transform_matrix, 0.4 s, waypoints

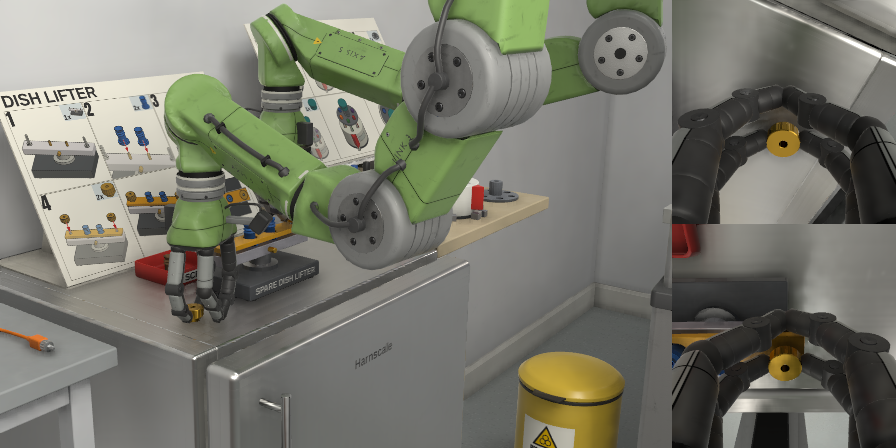R 526 -116 93, 0 0 -100, -8 -100 0, 0, tips 18 -3 146, 18 7 146, -18 18 146, -18 -17 146. L 480 120 18, 0 -1 -100, -25 97 -1, 0, tips 18 4 145, 18 -6 146, -18 -17 146, -18 17 146. Base. Camera -213 927 422, 51 -82 -27, -85 -53 1
right matrix: 0.997 -0.083 0.001 0.526 -0.083 -0.997 0.002 -0.116 0.000 -0.002 -1.000 0.093; gripper: 0.000; thumb: 0.018 -0.003 0.146; index: 0.018 0.007 0.146; middle: -0.018 0.018 0.146; ring: -0.018 -0.017 0.146
left matrix: -0.969 -0.249 -0.001 0.480 -0.249 0.969 -0.006 0.120 0.003 -0.006 -1.000 0.018; gripper: 0.000; thumb: 0.018 0.004 0.145; index: 0.018 -0.006 0.146; middle: -0.018 -0.017 0.146; ring: -0.018 0.017 0.146
base: 0.000 0.000 0.000

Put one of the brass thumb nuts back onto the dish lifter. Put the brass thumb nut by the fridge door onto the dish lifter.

right matrix: 0.827 -0.562 0.000 0.523 -0.562 -0.827 0.002 -0.124 -0.001 -0.002 -1.000 0.092; thumb: 0.018 0.013 0.137; index: 0.018 -0.017 0.132; middle: -0.018 -0.007 0.134; ring: -0.018 0.008 0.134
left matrix: -0.969 -0.249 -0.001 0.480 -0.249 0.969 -0.006 0.120 0.002 -0.005 -1.000 0.018; thumb: 0.018 -0.011 0.137; index: 0.018 0.017 0.133; middle: -0.018 0.007 0.135; ring: -0.018 -0.007 0.135
